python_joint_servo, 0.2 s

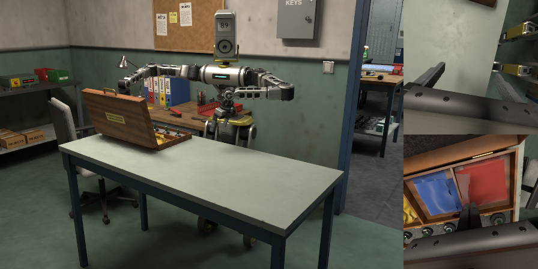R joints 111 81 -122 86 94 -79 13, 400 -517 118, 1 0 -100, -16 -99 0, 2. L joints 80 51 -88 122 91 -71 -30, 352 105 123, -5 -34 -94, -99 16 0, 110. Torso joints 460. Base. Camera 2037 950 680, -83 -47 -30, -49 87 -1
right.servo_j([1.943, 1.410, -2.127, 1.495, 1.639, -1.380, 0.221])
right.gripper.move(0.002)
left.servo_j([1.399, 0.891, -1.537, 2.128, 1.597, -1.235, -0.525])
left.gripper.move(0.110)
torso.move(0.460)
base.move(0.000, 0.000, 0.000)

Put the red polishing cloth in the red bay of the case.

right.servo_j([1.914, 1.422, -2.118, 1.409, 1.721, -1.354, 0.110])
right.gripper.move(0.000)
